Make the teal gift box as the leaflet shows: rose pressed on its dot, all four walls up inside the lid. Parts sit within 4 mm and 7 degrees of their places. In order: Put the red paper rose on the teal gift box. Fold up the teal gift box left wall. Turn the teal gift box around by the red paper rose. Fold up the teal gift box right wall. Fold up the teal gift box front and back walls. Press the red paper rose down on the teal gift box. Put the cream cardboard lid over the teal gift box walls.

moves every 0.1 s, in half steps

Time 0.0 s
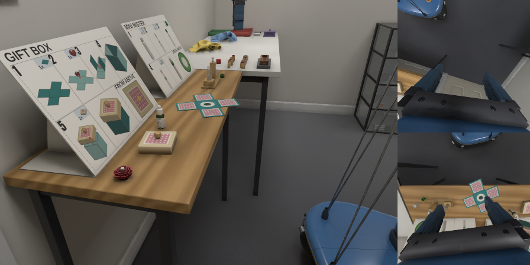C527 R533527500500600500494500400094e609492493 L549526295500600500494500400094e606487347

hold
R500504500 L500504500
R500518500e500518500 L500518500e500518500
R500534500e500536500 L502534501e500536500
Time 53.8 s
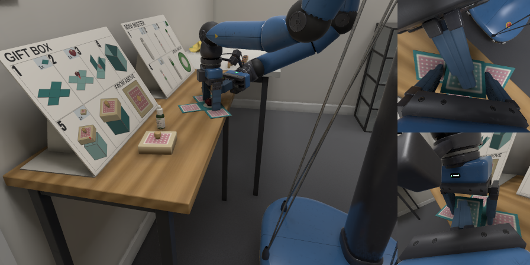C527 R513576478430516430429500571000e617522497 L509588478500600500528500404093e562515420

hold
hold
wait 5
R498502499
R497502498
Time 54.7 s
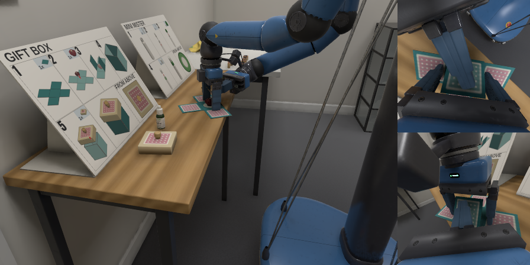C527 R513576478430516430429500571000e616522497 L509588478500600500528500404093e562515420

hold
hold
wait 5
R497500501
R496500500
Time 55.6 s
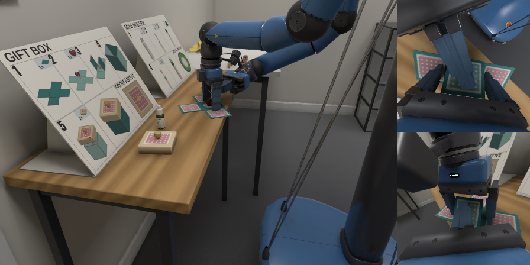C527 R513576478430516430429500571000e616522497 L509588478500600500528500404093e562515420

hold
hold
R500500500
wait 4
R498500499
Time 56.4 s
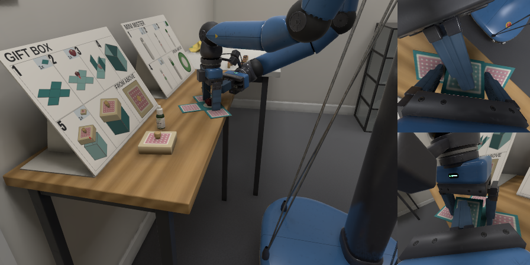C527 R512576478430516430429500571000e616522497 L509588478500600500528500404093e562515420

R497500498
hold
hold
hold
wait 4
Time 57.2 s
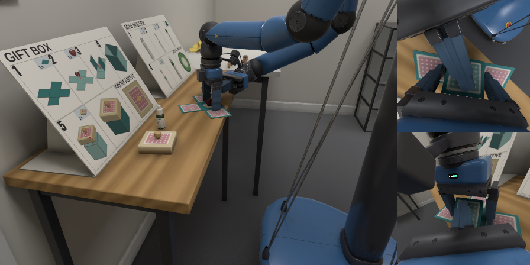C527 R512576477430516430429500571000e616522497 L509588478500600500528500404093e562515420

R497500501
R496500500
hold
hold
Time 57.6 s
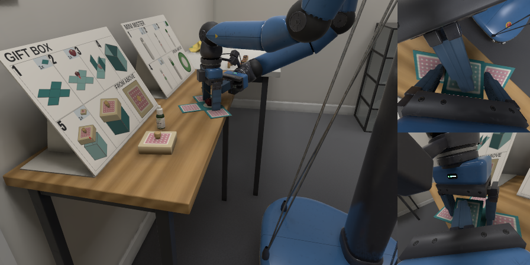C527 R511576477430516430429500571000e615522498 L509588478500600500528500404093e562515420

hold
R500500500
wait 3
R498502499
hold
R498502499
